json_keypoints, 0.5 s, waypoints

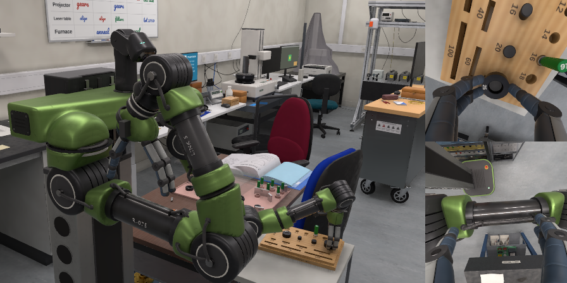R 252 -229 1261, 0 0 -100, 100 0 0, 126, tips 0 -75 146, 12 74 147, -12 74 147. L 521 564 788, -1 -4 -100, -30 95 -4, 39, tips 0 28 145, 12 -28 146, -12 -27 146. Base. Camera 745 -840 1586, -45 84 -29, 88 48 3
{"right": {"points": [251.7, -228.5, 1381.3, 178.5, -228.6, 1261.4, 324.6, -228.7, 1261.1], "thumb": [0.0, -74.8, 145.6], "index": [11.5, 73.6, 146.7], "middle": [-11.5, 73.6, 146.7]}, "left": {"points": [521.2, 569.0, 908.0, 511.7, 591.6, 786.9, 529.3, 535.6, 789.3], "thumb": [0.0, 28.4, 144.8], "index": [11.5, -27.7, 146.5], "middle": [-11.5, -27.2, 146.4]}, "base": [0.0, 0.0, 0.000]}

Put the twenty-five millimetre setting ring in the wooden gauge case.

{"right": {"points": [251.9, -227.9, 1381.3, 178.8, -228.0, 1261.4, 324.9, -228.0, 1261.3]}, "left": {"points": [519.5, 568.2, 905.8, 511.3, 592.6, 784.8, 529.4, 534.6, 787.1], "thumb": [0.0, 30.2, 144.8], "index": [11.5, -29.5, 146.4], "middle": [-11.5, -28.9, 146.4]}, "base": [0.4, 0.0, 0.000]}
